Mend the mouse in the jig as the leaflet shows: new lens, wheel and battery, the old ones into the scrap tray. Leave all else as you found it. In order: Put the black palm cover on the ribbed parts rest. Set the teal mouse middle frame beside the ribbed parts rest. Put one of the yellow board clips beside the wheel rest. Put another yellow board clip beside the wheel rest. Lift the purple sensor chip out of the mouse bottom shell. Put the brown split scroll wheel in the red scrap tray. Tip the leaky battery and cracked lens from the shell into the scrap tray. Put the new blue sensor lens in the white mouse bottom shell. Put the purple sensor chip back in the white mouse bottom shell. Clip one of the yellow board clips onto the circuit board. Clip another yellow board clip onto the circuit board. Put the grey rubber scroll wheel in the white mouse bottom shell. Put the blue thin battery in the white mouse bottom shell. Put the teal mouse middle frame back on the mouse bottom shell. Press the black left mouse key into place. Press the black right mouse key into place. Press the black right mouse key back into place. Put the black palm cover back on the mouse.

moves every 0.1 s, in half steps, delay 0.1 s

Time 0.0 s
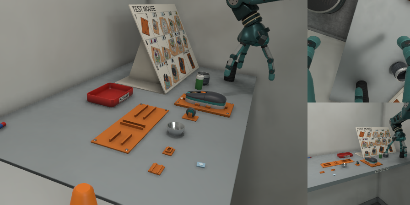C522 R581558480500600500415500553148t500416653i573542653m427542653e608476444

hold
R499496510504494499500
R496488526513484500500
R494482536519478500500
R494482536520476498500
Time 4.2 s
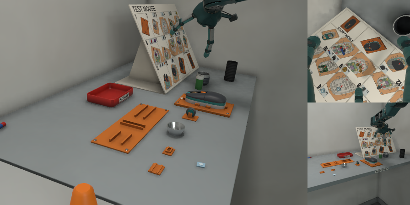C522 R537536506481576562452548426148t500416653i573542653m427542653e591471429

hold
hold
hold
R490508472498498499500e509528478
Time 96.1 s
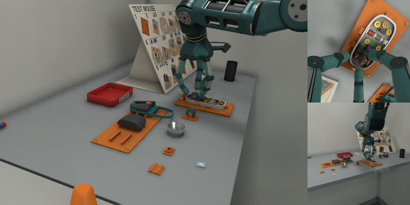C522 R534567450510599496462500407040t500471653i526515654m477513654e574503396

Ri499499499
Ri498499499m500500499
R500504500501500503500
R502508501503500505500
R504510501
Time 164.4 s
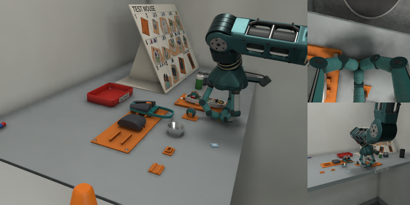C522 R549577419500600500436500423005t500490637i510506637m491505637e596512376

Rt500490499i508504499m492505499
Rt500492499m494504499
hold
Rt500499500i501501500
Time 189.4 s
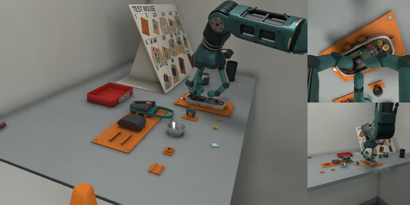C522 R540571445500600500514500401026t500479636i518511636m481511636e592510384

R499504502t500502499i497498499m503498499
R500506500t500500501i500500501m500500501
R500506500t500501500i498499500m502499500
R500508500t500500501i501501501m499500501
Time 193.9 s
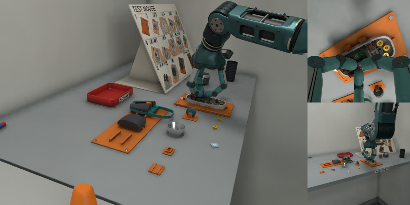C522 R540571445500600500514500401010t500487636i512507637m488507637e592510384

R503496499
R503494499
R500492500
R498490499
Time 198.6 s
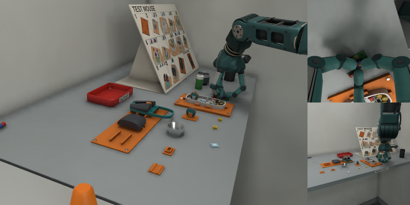C522 R561577464500600500514500401010t500487637i512507637m488507637e596510389

Rt500499500i501501500m499501500
Rt500498500i502501500m498501500
Rt500497500i503502500m497502500
Rt500492500i507504500m493504500
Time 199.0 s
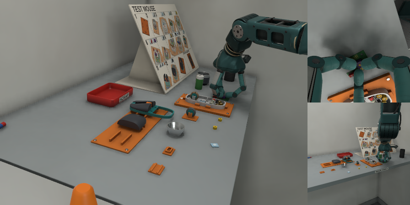C522 R561577464500600500514500401012t500486636i512507637m487507637e596510389

Rt500490500i508505500m492505500
hold
hold
hold
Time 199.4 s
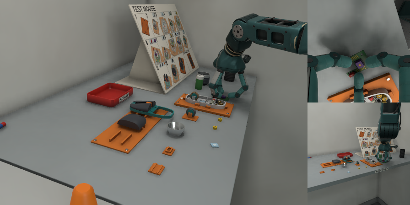C522 R561577464500600500514500401030t500476636i520512637m480512636e596510389

hold
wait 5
R502490501
R502482501
R499474497
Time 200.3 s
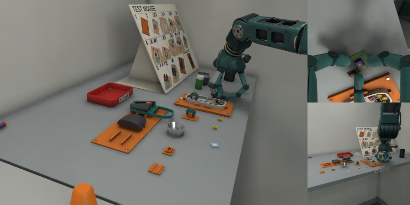C522 R561576464500600500514500401033t500475636i521512637m478513637e596510389

R493468496
R488468492
R482472490
R477476486
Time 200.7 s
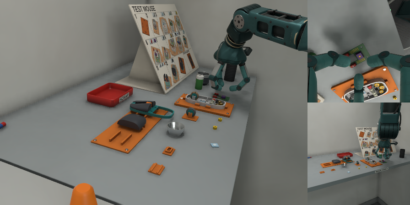C522 R560570463500600501514501401033t500475636i521512637m478513637e596510388

R474478483
R471482480
R470486477
R468490477
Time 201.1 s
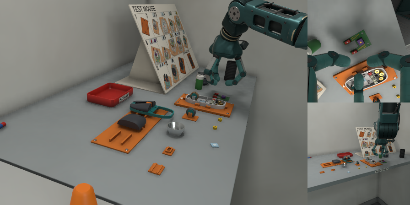C522 R554565459500600500514500401033t500475636i521512637m478513637e594510387

R465492478
R465494478
R465496478
R467498479
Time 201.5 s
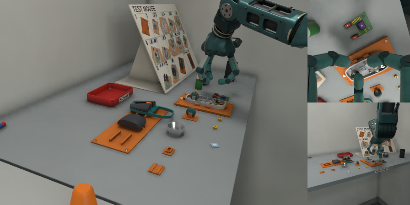C522 R547563454500600500514500401033t500475636i521512637m478513637e592510387

R466502480
R470506482
R474508483
R478510484
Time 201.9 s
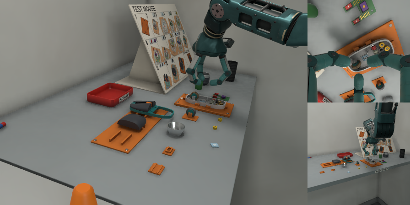C522 R540564450500600500514500401033t500475636i521512637m478513637e590510387

R483512488
R488512492
R491512495
R496508499
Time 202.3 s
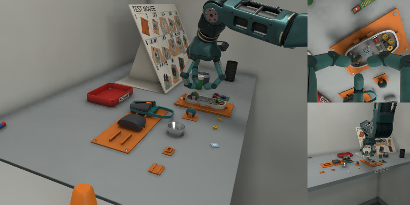C522 R536566447500600500514500401033t500475636i521512637m478513637e588509386

hold
hold
hold
R501504498t500506500i495497500m504497500
R498506499
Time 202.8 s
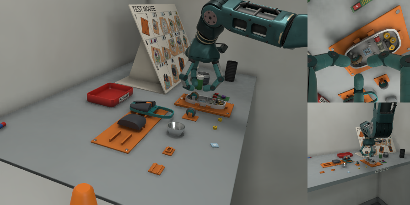C522 R535567447500600500514500401033t500475636i521512637m478513637e588509386

R498508499m504497500
R497506501t500500499i498499499m501499499
R500506500t500501499i496498498m504498498
R500506500t500499500i499499499m501500499
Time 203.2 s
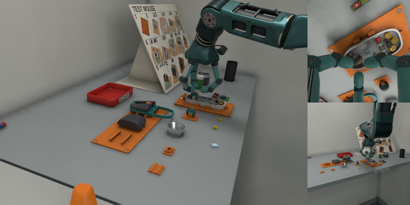C522 R535569447500600500514500401023t500480636i517510637m482510636e588509387

R500508500t500501500i497498499m503498499
R500506500t500501501i501501501m500500501
R500506500t500501500i499499500m501499500
R500506500t500502499i498499499m502499499
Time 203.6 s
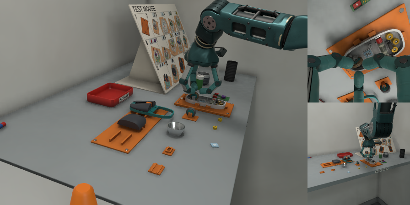C522 R535570447500600500514500401019t500481636i514508636m485509635e588509387

Rt500501501i501501501m500500501
Rt500500501i502501501
hold
hold
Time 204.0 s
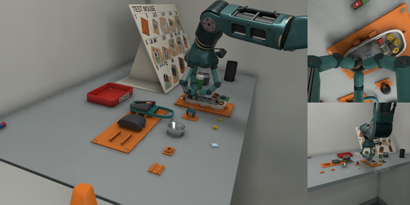C522 R535571447500600500514500401018t500482637i515509636m485509636e588509387

Rt500505500i496498500m504498500
hold
Rt500505500i495497500m505497500
Rt500505500i495497500m505497500
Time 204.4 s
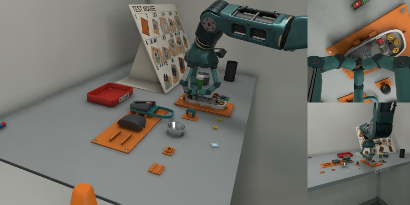C522 R535571447500600500514500401012t500486637i513507637m488507637e588509387

Rt500505500i496497500m504497500
Rt500500499i495497500m501500500
Rt500502498i498499499m503498498
Rt500504496i496498496m505497495
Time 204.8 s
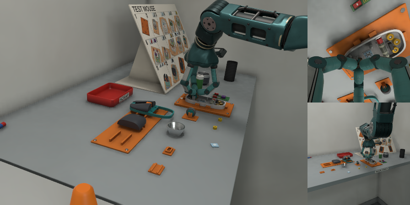C522 R535571447500600500514500401007t500488637i509505638m489506638e588509387

Rt500504497m505497496
Rt500504498i498499498m504497497
Rt500503498
hold
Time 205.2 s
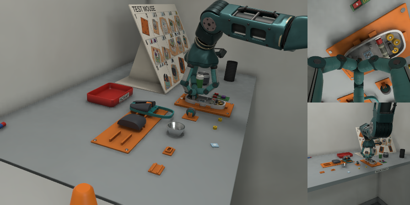C522 R535571447500600500514500401005t500488637i507504635m490506637e588509387

hold
hold
hold
hold
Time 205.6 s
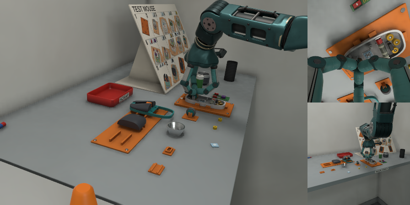C522 R535571447500600500514500401005t500488637i507504635m490506637e588509387

hold
hold
R500498500
hold
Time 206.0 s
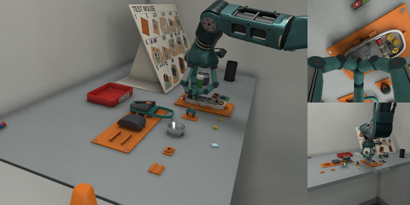C522 R535571447500600500514500401005t500488637i507504635m490506637e588509387

R500498500
R500498500
R500498500
hold
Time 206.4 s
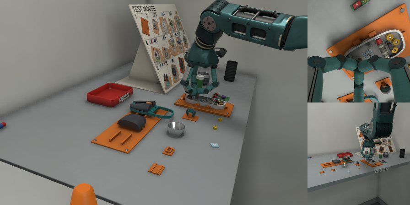C522 R535570447500600500514500401005t500488637i507504635m490506637e588509387

hold
R500496500
R501494498
R501494498
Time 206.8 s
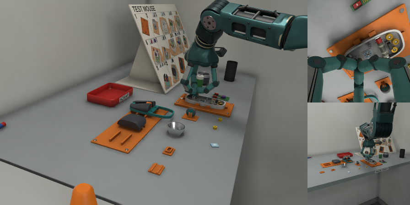C522 R535570447500600500514500401005t500488637i507504635m490506637e588509387

R500496500
R500496500
R499496502
R502496501
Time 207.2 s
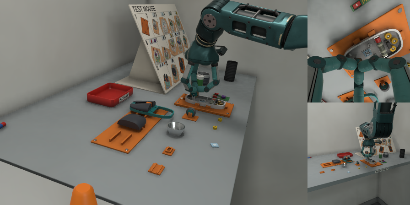C522 R535569447500600500514500401005t500488637i507504635m490506637e588509387

R502496501
hold
R500498500
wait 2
R498488499
